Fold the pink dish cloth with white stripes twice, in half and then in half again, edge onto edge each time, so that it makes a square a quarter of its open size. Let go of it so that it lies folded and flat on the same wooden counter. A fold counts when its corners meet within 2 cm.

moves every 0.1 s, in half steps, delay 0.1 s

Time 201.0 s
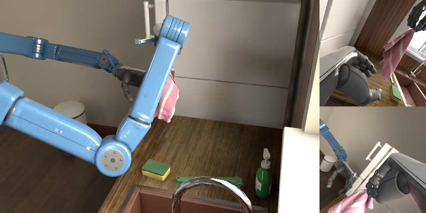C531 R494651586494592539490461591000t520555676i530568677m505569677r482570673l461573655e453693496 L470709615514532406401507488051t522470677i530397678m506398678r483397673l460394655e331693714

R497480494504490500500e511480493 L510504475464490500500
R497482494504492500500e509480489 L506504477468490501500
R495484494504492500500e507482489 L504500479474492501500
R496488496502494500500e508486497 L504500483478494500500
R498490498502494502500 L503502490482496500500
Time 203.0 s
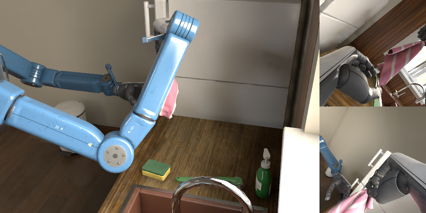C531 R494646585490591541480458589000t520555676i530568677m505569677r482570673l461573655e456688493 L476709601522500402402500478040t522464677i530403678m506402678r483403673l461399655e330717694

L509500449t499499500i500502500m500502500l500501500
L506498459t500497500i500503500m500501500l500501500
L503498472500500500500t500493498i500505499m500502499r500506500l500506500e523494492
Lt499500500i500499500m500501500r500501500l500501500
L498498498t500502500i500498500
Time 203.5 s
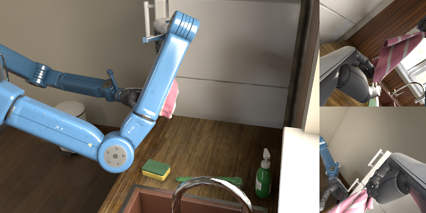C531 R494646585490591541480458589000t520555676i530568677m505569677r482570673l461573655e456688493 L478709591522500402402500478031t521458676i530408677m506404677r483407673l461404655e336716692

L496498500t500504501
hold
R496498500
hold
hold
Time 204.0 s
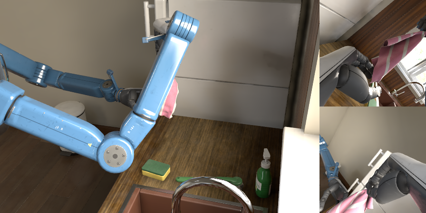C531 R494646585490591541480458589000t520555676i530568677m505569677r482570673l461573655e455688493 L478710591522500402402500478036t521462676i530405678m506405678r483405673l461402655e336715692

L496496502
hold
hold
hold
L496500500t500496500i500503500m500503500r500504500l500504500
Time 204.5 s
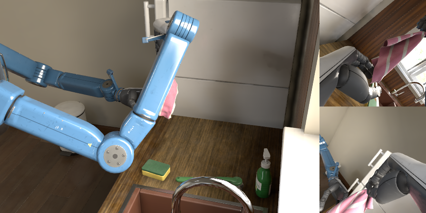C531 R494646585490591541480458589000t520555676i530568677m505569677r482570673l461573655e455688493 L478709591522500402402500478036t521462676i530405678m506405678r483405673l461402655e336715692

L496504500t500495500i500504500m500505500r500506500l500505500
Lt500495500i500504500m500505500r500506500l500505500
L498498500t500496500i500504500m500505500r500506500l500506500
Lt500496500i500504500m500505500r500506500l500506500
Lt500496500i500504500m500505500r500506500l500506500
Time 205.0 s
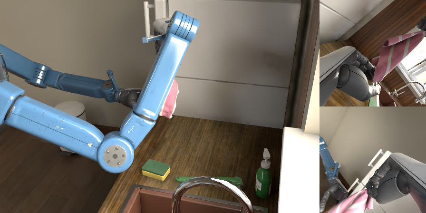C531 R494646585490591541480458589000t520555676i530568677m505569677r482570673l461573655e455688493 L478710591522500402402500478022t522455677i530411678m506412678r483414673l461410655e336716692

Lt500496500i500505500m500505500r500506500l500506500
Lt500496500i500505500m500505500r500506500l500506500
Lt500496500i500505500m500505500r500506499l500506500
Lt500496500i500505500m500505500r500506499l500506500
Lt500496500i500505500m500505500r500505500l500506500
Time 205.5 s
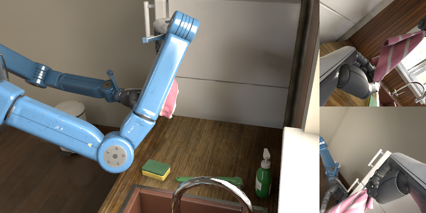C531 R494646585490591541480458589000t520555676i530568677m505569677r482570673l461573655e455688493 L478710591522500402402500478008t522449677i530419678m506420678r483424672l461420656e336716692

Lt499496500i500505500m500505500r500504500l500506499
Lt499496500i500505500m500505500r500505500l500505499
Lt500495500i500505500m500505500
Lt500495500i500506500m500506500
Lt500494500i500506500
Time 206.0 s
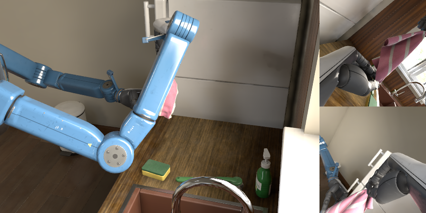C531 R494646585490591541480458589000t520555676i530568677m505569677r482570673l461573655e455688493 L478710591522500402402500478000t521445677i530424679m506428679r483430673l460427655e336716692

Lt500493499i500506498
Lt501492498i500507498m500503499
Lt501486496i499510497m500504498
Lt502480493i498513495m501506497
Li498513495
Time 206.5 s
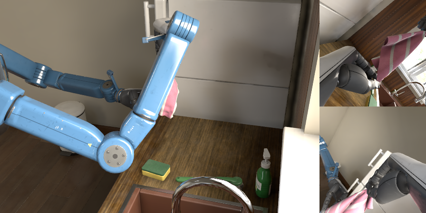C531 R494646585490591541480458589000t520555676i530568677m505569677r482570673l461573655e455688493 L478710591522500402402500478000t521445678i530426679m505430679r483430673l460427655e336716692

hold
Lt502480493
hold
hold
hold
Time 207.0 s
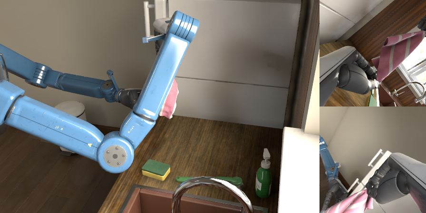C531 R494646585490591541480458589000t520555676i530568677m505569677r482570673l461573655e455688493 L478710591522500402402500478000t521444678i530425679m506430679r483430673l460427655e336716692

hold
hold
hold
hold
hold
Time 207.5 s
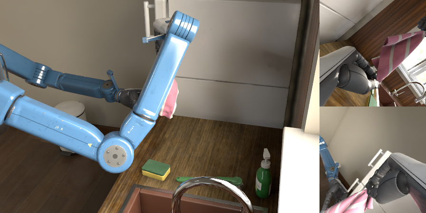C531 R494646585490591541480458589000t520555676i530568677m505569677r482570673l461573655e455688493 L478710591522500402402500478000t521444678i530425679m506430679r483430673l460427655e336716692

hold
hold
hold
hold
hold
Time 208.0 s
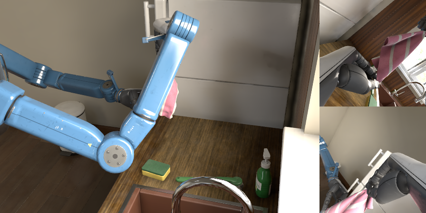C531 R494646585490591541480458589000t520555676i530568677m505569677r482570673l461573655e455688493 L478710591522500402402500478000t521444678i530425679m506430679r483430673l460427655e336716692

hold
hold
hold
hold
hold
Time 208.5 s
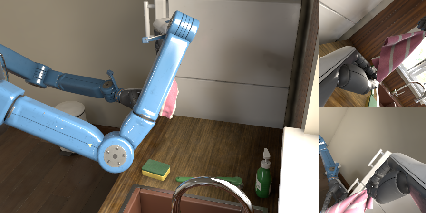C531 R494646585490591541480458589000t520555676i530568677m505569677r482570673l461573655e455688493 L478710591522500402402500478000t521444678i530425679m506430679r483430673l460427655e336716692

hold
hold
hold
hold
hold
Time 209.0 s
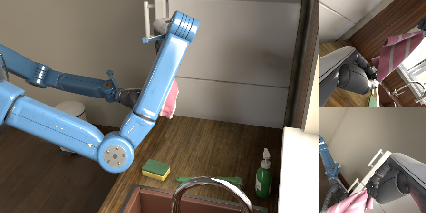C531 R494646585490591541480458589000t520555676i530568677m505569677r482570673l461573655e455688493 L478710591522500402402500478000t521444678i530425679m506430679r483430673l460427655e336716692

hold
hold
hold
hold
hold
